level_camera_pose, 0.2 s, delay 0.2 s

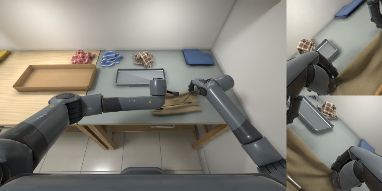R 304 601 452, 0 100 0, -25 0 97, 0, tips 18 45 121, 24 58 124, 6 54 123, -14 43 56. L 94 601 438, 0 100 0, -12 0 -99, 0, tips 18 -45 121, 25 -59 124, 6 -54 122, -14 -43 56. Base. Head 0 54. Camera 628, 0 81 58, 100 0 0
R576650363500600500475500597000t500500500i500500500m500500500r500500500 L523650360500600500488500401000t500500500i500500500m500500500r500500500 B500500500 E500500

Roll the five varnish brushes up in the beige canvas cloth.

R577650365500600500486500599000t504527485i498482492m500487493 L523650360500600500491499400000t504473485i498519492m500512494
